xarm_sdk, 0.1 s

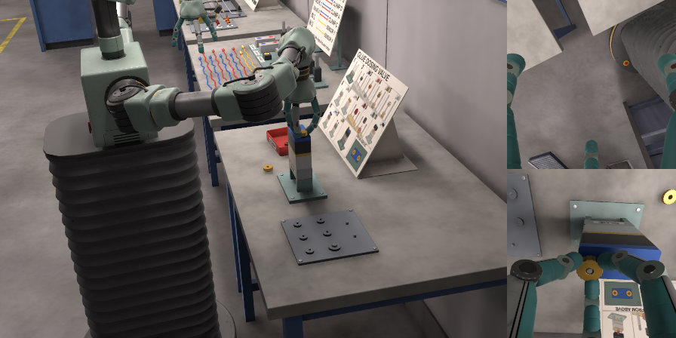R 480 -229 197, 0 0 -100, 53 85 0, 23, tips 0 -20 146, 15 8 145, -19 12 146. L 304 336 323, 0 0 -100, 0 -100 0, 142, tips 0 82 147, 71 -41 147, -71 -41 147. Base. Camera 21 -1684 864, 19 87 -45, 97 -25 -7
right.set_servo_cartesian([480.1, -229.0, 197.4, -179.8, 0.0, 148.3])
right.set_gripper_position(137)
right.move_thumb(0.0, -19.7, 146.2)
right.move_index(14.9, 7.8, 145.2)
right.move_middle(-18.7, 11.6, 146.3)
left.set_servo_cartesian([304.3, 336.4, 323.4, 179.8, 0.0, 0.2])
left.set_gripper_position(850)
left.move_thumb(0.0, 82.0, 146.6)
left.move_index(71.1, -41.1, 146.5)
left.move_middle(-71.1, -41.0, 146.5)
base.move(0.0, 0.0, 0.0)

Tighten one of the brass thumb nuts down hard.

right.set_servo_cartesian([481.9, -230.4, 200.9, -179.8, 0.0, 148.0])
right.set_gripper_position(55)
right.move_thumb(0.0, -17.2, 144.7)
right.move_index(11.9, 7.3, 143.8)
right.move_middle(-15.7, 7.6, 144.3)
left.set_servo_cartesian([304.3, 336.2, 323.5, 179.9, 0.1, 0.2])
base.move(0.1, 0.0, 0.0)
